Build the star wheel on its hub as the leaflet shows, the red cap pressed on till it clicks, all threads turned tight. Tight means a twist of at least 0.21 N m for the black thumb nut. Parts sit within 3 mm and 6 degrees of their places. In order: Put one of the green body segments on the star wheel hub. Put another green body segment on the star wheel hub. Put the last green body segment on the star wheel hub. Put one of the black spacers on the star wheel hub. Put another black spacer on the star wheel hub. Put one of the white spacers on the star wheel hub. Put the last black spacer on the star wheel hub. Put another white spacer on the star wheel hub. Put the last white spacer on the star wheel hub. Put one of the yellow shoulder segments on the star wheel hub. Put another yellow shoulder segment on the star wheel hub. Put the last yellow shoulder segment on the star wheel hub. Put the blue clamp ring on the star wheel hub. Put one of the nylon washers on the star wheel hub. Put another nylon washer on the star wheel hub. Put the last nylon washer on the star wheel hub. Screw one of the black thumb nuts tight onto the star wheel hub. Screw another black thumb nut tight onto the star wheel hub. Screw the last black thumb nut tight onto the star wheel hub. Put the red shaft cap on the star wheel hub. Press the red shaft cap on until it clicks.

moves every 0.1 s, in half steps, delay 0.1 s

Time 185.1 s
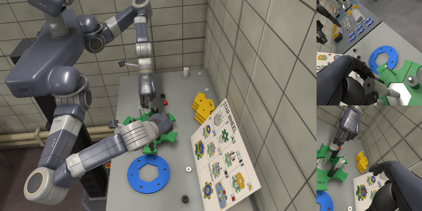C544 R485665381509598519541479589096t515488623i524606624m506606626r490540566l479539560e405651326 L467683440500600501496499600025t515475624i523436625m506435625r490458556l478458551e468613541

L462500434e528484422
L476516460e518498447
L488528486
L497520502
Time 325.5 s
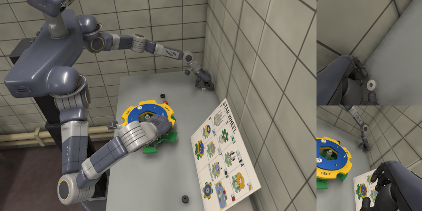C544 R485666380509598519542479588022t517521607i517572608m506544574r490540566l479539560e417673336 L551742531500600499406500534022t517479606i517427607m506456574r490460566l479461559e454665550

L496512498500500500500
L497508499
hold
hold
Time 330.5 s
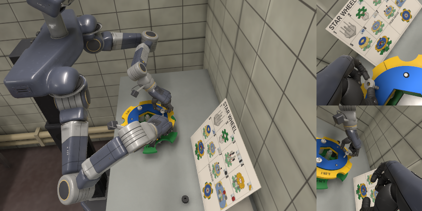C544 R485666380509598519542479588022t517521607i517572608m506544574r490540566l479539560e417673336 L488701444500600500406500534009t517470607i518437608m506455563r490457556l478459551e472653532

L499522506
L498518504
L497518502
L498518501
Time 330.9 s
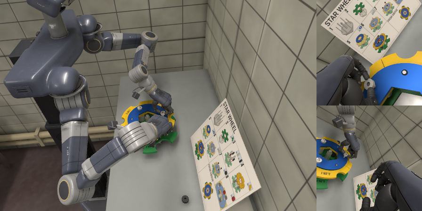C544 R485666380509598519542479588022t517521607i517572608m506544574r490540566l479539560e417673336 L487705444498600499406499534009t517470607i518437608m506455563r490457556l478458551e471655533

L498516501
L498516501
hold
L498502504
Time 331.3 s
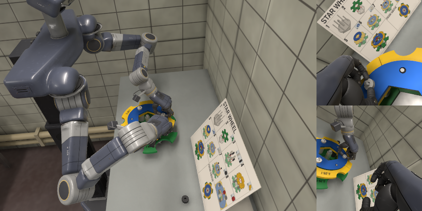C544 R485666380509598519542479588022t517521607i517572608m506544574r490540566l479539560e417673336 L487709444498600499406499534009t517470607i518437608m506455563r490457556l478459551e470657533

hold
hold
L498500501
Rt500498504i500504506m500500504
Rt501490513i501514515m499505523
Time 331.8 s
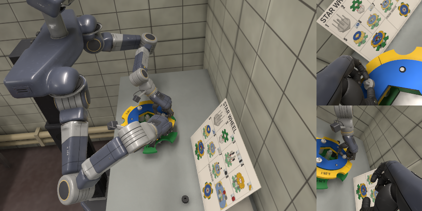C544 R485666380509598519542479588022t517521607i517572608m506544574r490540566l479539560e417673336 L487710444498600499406499534009t517470607i518437608m506455563r490457556l478459551e470657533

Rt501478517i503525516m499528544
Rt500471512i504527509m499552543
Rt500477503i505515502m501555525
Rt497488499i505505500m502537507
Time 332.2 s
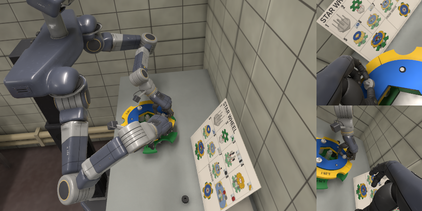C544 R485666380509598519542479588082t518495625i520602625m505581623r490540566l479539560e417673336 L487710444498600499406499534009t517470607i518437608m506455563r490457556l478458551e470657533

Ri503502500
hold
hold
R506518494497492502500t500504501i500496500m500497499 Lt500496498i501505497
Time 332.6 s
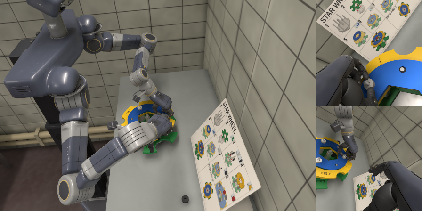C544 R485666380509598519542479588096t515488623i523604625m506606626r490540566l479539560e417673336 L487710444498600499406499534009t517470607i518437608m506455563r490457556l478459551e470657533

R513538484495486503500t500512501i500488500m500489499 L498498501t500499499i500502499
R522558476492482503500t500515501m500489500e511504505 L498494501t500501500i500499500
R527572468492482503500t500513500m500487500e511504505 L498486501t500503500i500498500
R529580464492482503500t500512500i501492499m500487500e513508506 L497470502t500504501i500497500
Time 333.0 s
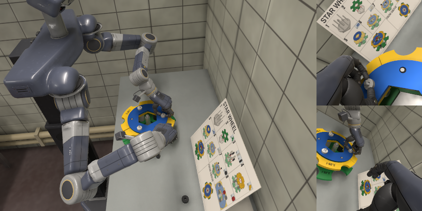C544 R489676375505599516532484593078t515501624i523592626m506595625r490540566l479539560e419674337 L488709444498600499406499534010t517471607i518436608m506455563r490457556l478458551e470657533

R529584464493482500500t499512500i501487500m500488500e517506508 L496456508500502500500t499505501i499496500e509474506
R531584463493484500500t500506500m500490500e520502506 L493446529499510496500t499506501i499492500m500501505r500502504l500501502
R532584465491484501500t500504500i500495500m500495500 L490444557498518494500t499504499m500501506r500501503l501502505
R532584465490482499500t500499500m500499500 L487446578497522495500m500500506r500502507l500501504
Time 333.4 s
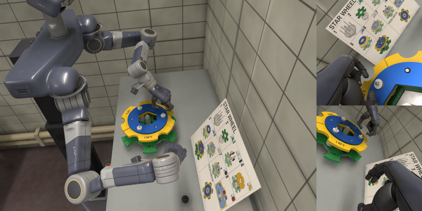C544 R496695366502599511520488597053t515513624i524580625m506581625r490540566l479539560e422675338 L487699448500600499408501539020t517477608i517430608m506456566r490458558l478459552e470652536

R532584465490482499500t500505500i499497500m500499500r500500499l500500499 L486450588497524495500i500499500m500500506r500501504e424466610
R531584463491482501500t500502500i500499500r500501500l500499500 L484454589497524492500m500500505r500500504l500500502e407462609
R529582464492482498500t500503500i500498500m500498500r500501500 L486454588496522493500r500500502e390460599
R525576469492484498500t499500500i500501500m500499500r500500501 L486454588497522495500m500500502r500500502l501500502e377462586
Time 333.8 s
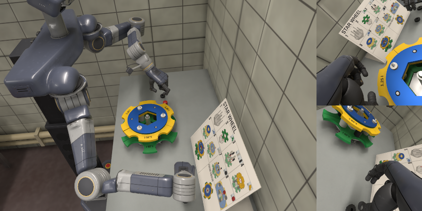C544 R503714358500600505506495600048t515515624i524578625m506579625r490540566l479539559e430674339 L484688467505600496416506555022t516478606i517427608m506456573r490459563l478460556e454645559

R518566476492484498500t499500500 L485454586497522495500r500500502e366466574
R509548489494488499500t500499500l500501500 L487460578497520495500r500500502l501500502e375472554
R502532496 L490466571497516495500r500501501
R500520500497498499500t501500500 L490466569496516498500r500501501
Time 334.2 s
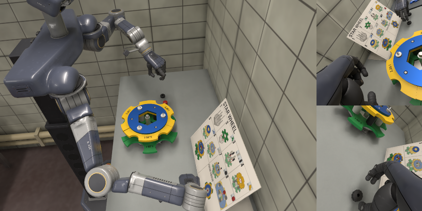C544 R507727354500600501496499600049t515515624i524579625m506578625r490540566l479539560e438673341 L482679484508599493426511566022t516479606i517427608m506456574r490459566l479460559e426637575

R498510501 L490464569496518498500l500501501
R498504501 L489466567497518495500
L489468563497518495500
L490472557496520498500
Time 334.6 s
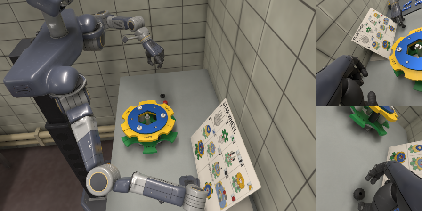C544 R507730353500600500496500600049t515515624i524579625m506578625r490540567l478539560e439673342 L480671499511599488435516575022t516479606i517427608m506456574r490460566l478461560e405639578

L491474549496520498500
L492480539495520496500e485518495
L493486529495518496500
L497492517
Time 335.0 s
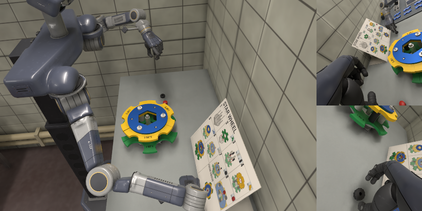C544 R507730354500600500496500600049t515515624i524579625m506578625r490540567l478539560e439673342 L479666509511598483447520583022t516479606i517427608m506456574r490460566l478461560e398645577

L499496506500504500500
hold
L497500499
hold
